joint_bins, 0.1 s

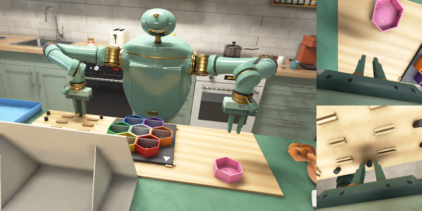R joints 130 78 -118 134 -120 102 23, 385 -323 35, 0 0 -100, 2 -100 0, 27. L joints 128 61 -107 98 138 -113 73, 525 359 116, 0 0 -100, 0 -100 0, 22. Torso joints 208. Base. Camera 1271 144 531, -90 -9 -42, -13 99 6

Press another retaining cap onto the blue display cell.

127 128 128 128 127 127 129 62 128 128 128 128 128 128 128 51 128 128 128 128
